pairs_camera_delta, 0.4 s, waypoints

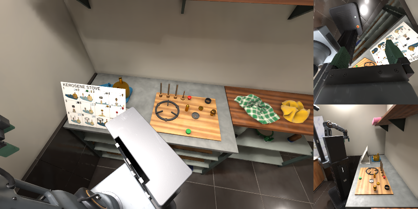R -506 119 453, 0 62 79, -64 -60 47, 94. Base. Head -130 52. Camera 835, 0 -61 -79

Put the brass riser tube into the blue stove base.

position x=-2 y=+2 z=-1 rotation rx=+0.1 ry=+0.1 rz=+0.0 | base forward=-14 left=+0 turn_left=-1.6 | head pan=+1.0 tilt=+0.1
